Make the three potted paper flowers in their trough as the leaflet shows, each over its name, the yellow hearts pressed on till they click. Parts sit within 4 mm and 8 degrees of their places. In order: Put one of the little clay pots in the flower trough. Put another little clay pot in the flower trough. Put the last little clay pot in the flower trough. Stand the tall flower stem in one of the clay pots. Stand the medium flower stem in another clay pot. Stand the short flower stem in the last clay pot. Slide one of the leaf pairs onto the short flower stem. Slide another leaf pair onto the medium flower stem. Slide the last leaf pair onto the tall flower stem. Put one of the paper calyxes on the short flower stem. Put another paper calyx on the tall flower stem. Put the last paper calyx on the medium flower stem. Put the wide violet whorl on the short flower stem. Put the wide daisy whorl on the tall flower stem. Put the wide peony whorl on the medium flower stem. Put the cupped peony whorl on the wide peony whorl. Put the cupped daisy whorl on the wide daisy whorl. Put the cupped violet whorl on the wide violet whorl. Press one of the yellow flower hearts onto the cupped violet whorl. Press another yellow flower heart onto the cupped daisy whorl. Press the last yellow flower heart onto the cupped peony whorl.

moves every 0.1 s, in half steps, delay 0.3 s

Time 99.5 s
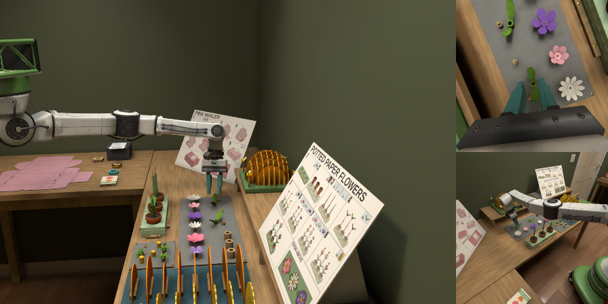C518 R484657615496594466401500512029e406585607

hold
R500498500
hold
hold
R500520500
R500540500
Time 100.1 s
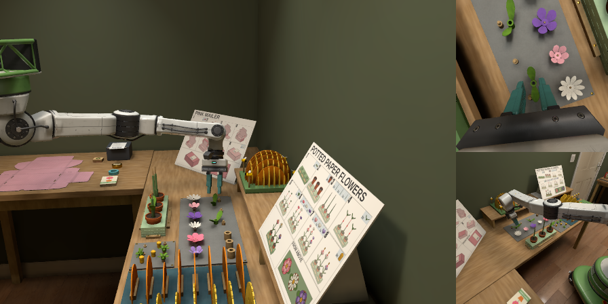C518 R484657615496594466401500512029e407585607

R499550498
R499544498500500500484
R500528500
hold
R500500500
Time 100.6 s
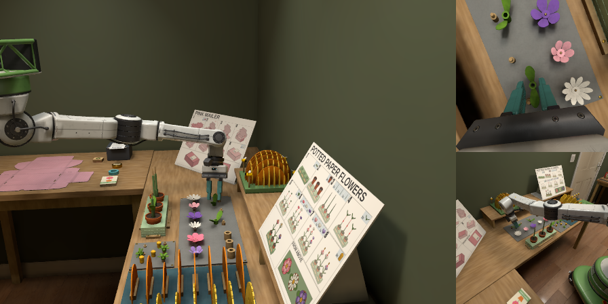C518 R484665615496594466401500512029e409589603

R500500500
hold
hold
hold
hold
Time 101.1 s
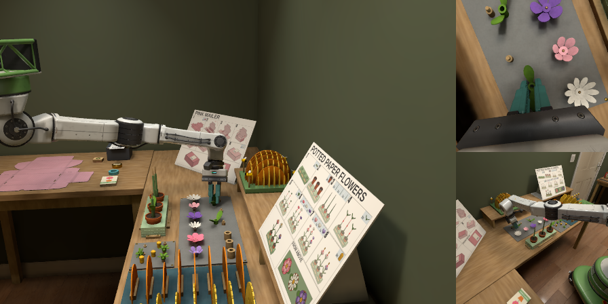C518 R484667615496594466401500512015e411591600

R500482500
R500462500
R491442502503498500500e463458561
R480436500504496499500e445446580
R466428501504492499500
R450422500504492499500
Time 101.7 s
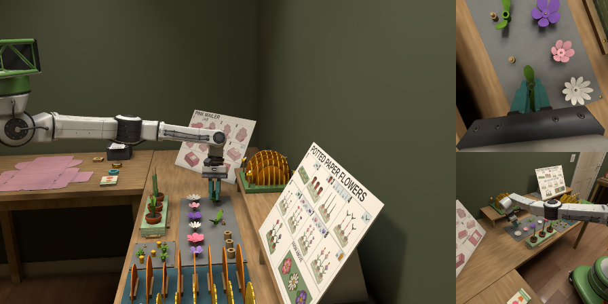C518 R484663615496594466401500512015e409589603

R436418501507490500500
R424420500507490500500
R419424499506490501500
R417426500506492501500
R414428500506492501500
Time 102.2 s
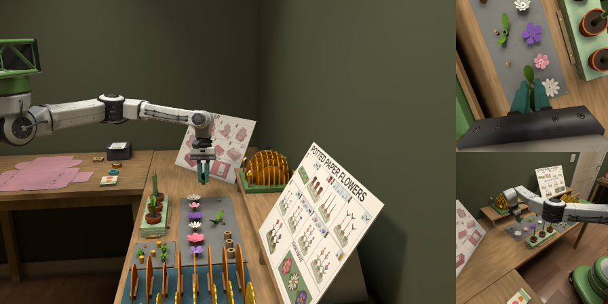C518 R472643615499596472400501505015e390574623

R413432498506490501500
R412438499506490501500
R412446499507492500500
R420464501506492501500
R444494500504494502500
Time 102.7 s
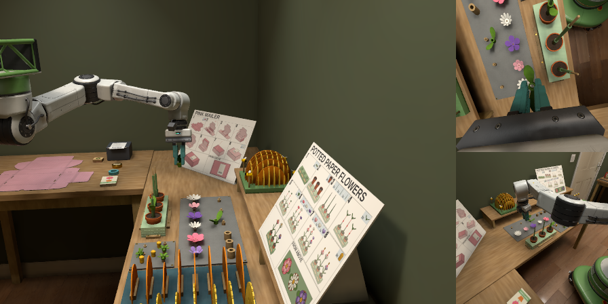C518 R448624614501598478400500495015e362554635

R472514499
R489516498
R496508501500500500500
hold
hold
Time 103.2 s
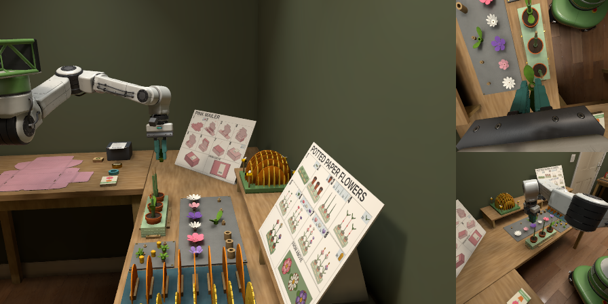C518 R435622613502598482400500491015e350549637

R480506493500502500500
R461516485
R466532485500502500500
R487544490
R499546496
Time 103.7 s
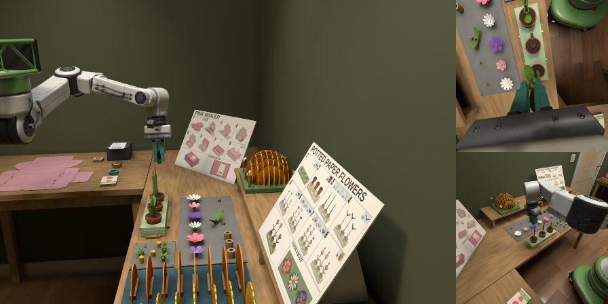C518 R432623613502598482400500492015e349550637

R502538499
R500524500
hold
hold
hold
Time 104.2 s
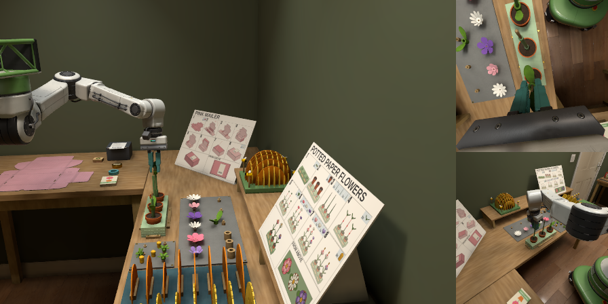C518 R429633611501598481400500493015e347555639

R501502502484500499500
R500510503472500499500
R501526504473500498500
R501542502486500498500
R498560501
R497568500498500501500
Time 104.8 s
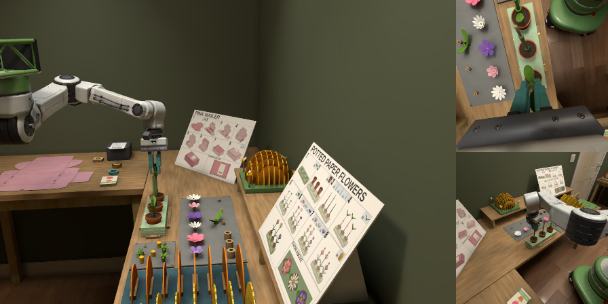C518 R429635611502596472400500492015e345559640

R499548498
R502520499500500500511
hold
R500500500
hold
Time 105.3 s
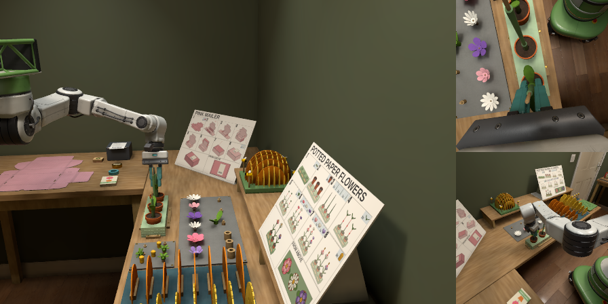C518 R429648611502594465400500493015e345570641

hold
hold
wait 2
R500474500
R500446500500502500495
R500418497500506500500
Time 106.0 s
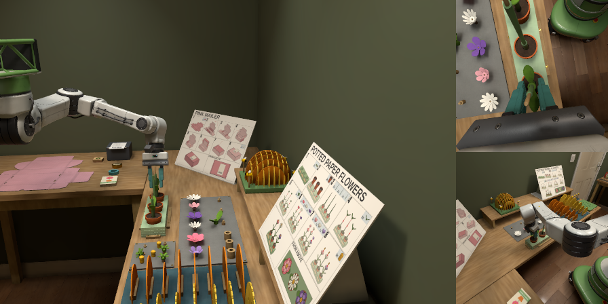C518 R429649611503594466400500493026e345570641

R500402493500510500500
R499390483500514500500
R501390472500514500500
R506396455500516500500e519438485
R512406440500516500500
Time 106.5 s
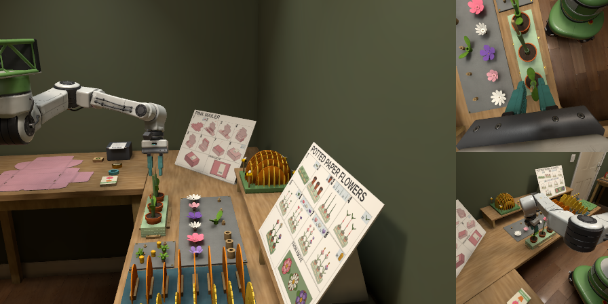C518 R429631611501594466400501497026e345559640

R525432421498514501500
R535462408498514501500
R550498404498514501500
R560526411500514500500
R567550426500514500500
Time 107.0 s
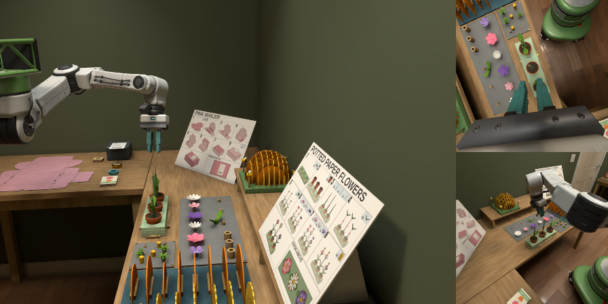C518 R432609598497594466400501510021e350548637

R571562438500516500500
R576572455500516500500
R579576465499514498500
R580578477500514497500
R581578484502514499500
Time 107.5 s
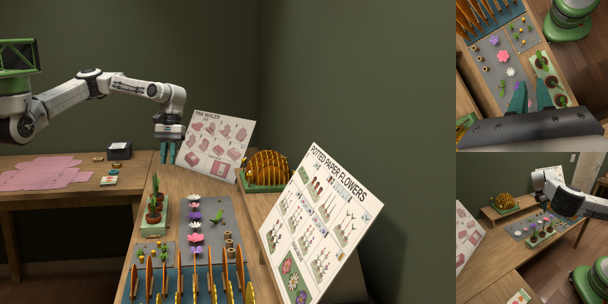C518 R449616578492594467403500523021e375553630

R582580493502514499500
R582580503500514497500
R583582513500514497500
R578580516500514500500
R558572516502512499500
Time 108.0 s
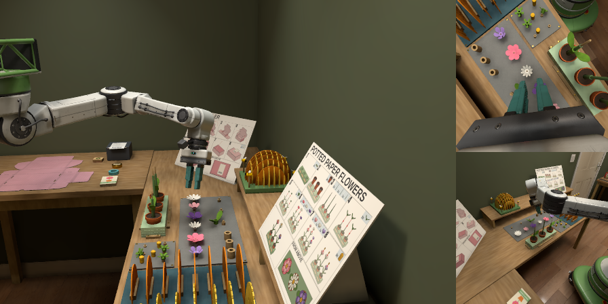C518 R472639572487594468407500537021e400571615

R535558513502508499500
R517534509
hold
hold
hold
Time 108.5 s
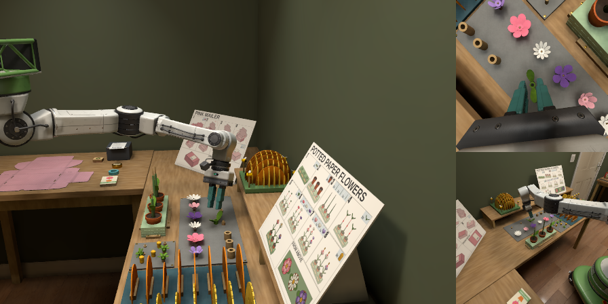C518 R486656575484594470411500546021e412582601

hold
hold
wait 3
R498520501
R497540502
R497550502
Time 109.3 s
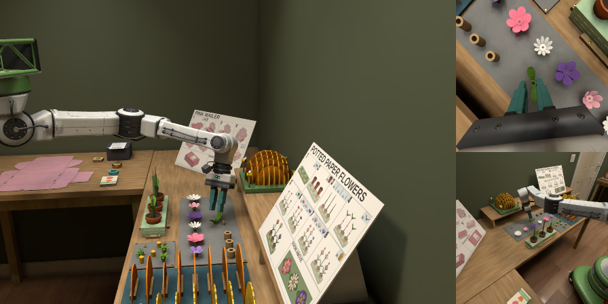C518 R487657576484594470411500546021e412583599

R498542501500500500492
R500528500
R502512499
hold
hold
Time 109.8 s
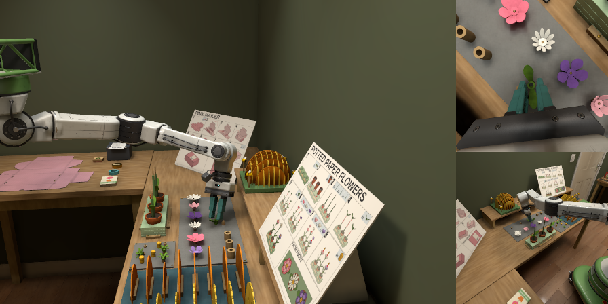C518 R486666576484594470411500546021e413588598

hold
hold
hold
R500482500
R498460501
R486430505503490498500
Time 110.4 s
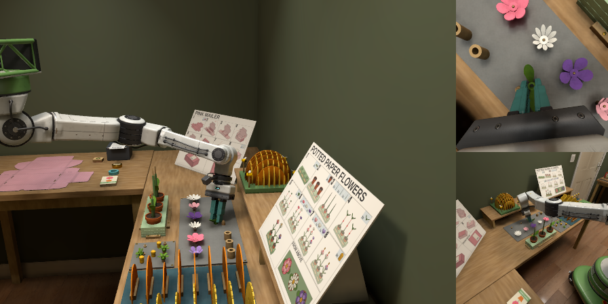C518 R486668576484594470411500546015e413589597

R470410510505482496500e454430578
R451402518506476498500
R437406520506474498500
R427412523506474498500
R422414527506474498500
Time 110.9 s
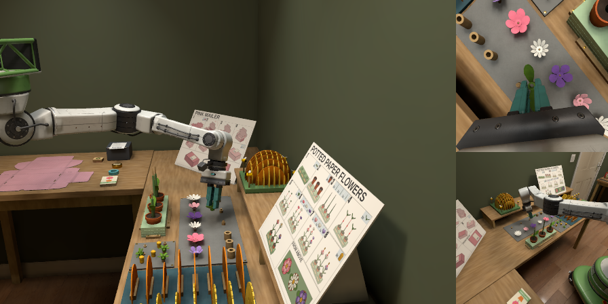C518 R481650578489595471407500536015e405576610

R418416527506474501500
R416420529506474501500
R413424528507476500500
R413426528507476500500
R412432529507476502500e407428523
